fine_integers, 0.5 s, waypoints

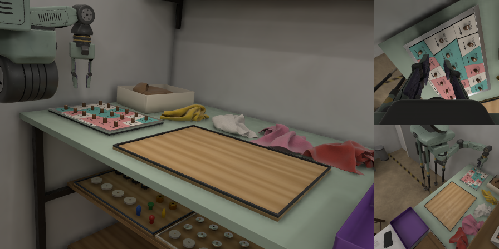R 501 435 119, 0 0 -100, 98 -19 0, 33. Base. Camera 97 -746 319, 60 76 -26, 80 -60 9
50149,43463,11889,-24252,-19923,-60,3261,0,0,0

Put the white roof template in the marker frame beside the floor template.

46872,37859,18062,-24282,-19945,19,6032,0,0,-1
